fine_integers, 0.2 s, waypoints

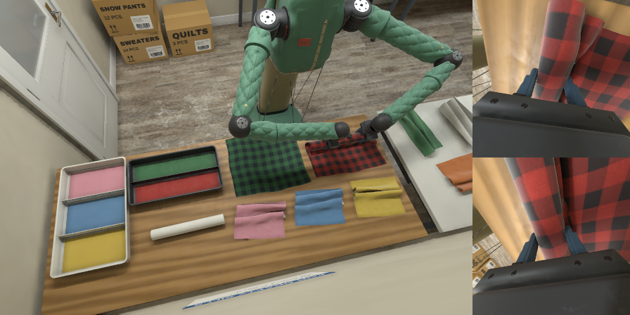R 598 26 31, -19 0 -98, 98 1 -19, 51. L 596 247 33, -19 0 -98, 98 1 -19, 51. Base. Camera 1164 -614 1272, -42 9 -90, 20 98 1
59787,2575,3069,-21123,-21288,2059,5118,59590,24657,3279,-21019,-21317,2045,5125,0,0,0

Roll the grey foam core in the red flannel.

60119,2578,2988,-20450,-20610,3243,4802,59943,24525,3181,-20351,-20634,3225,4806,0,1,3
